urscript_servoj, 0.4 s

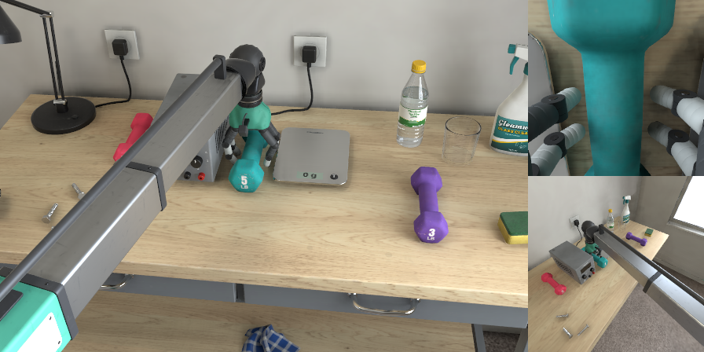R joints 13 242 316 0 -90 -103, 1060 -239 27, 0 0 -100, 0 100 0, 59, tips 18 -37 146, 18 37 146, -18 37 146, -18 -37 146. Torso joints 803. Camera -123 -462 895, 78 13 -61, 14 -99 -3
servoj([0.2328, 0.242, 0.316, -0.0001, -1.5708, -1.8037])
rq_move(136)
set_thumb([0.018, -0.037, 0.146])
set_index([0.018, 0.037, 0.146])
set_middle([-0.018, 0.037, 0.146])
set_ring([-0.018, -0.037, 0.146])
set_torso([0.803])

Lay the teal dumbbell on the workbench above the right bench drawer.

rq_move(135)
set_index([0.018, 0.038, 0.146])
set_middle([-0.018, 0.038, 0.146])
set_ring([-0.018, -0.038, 0.146])
set_torso([0.800])
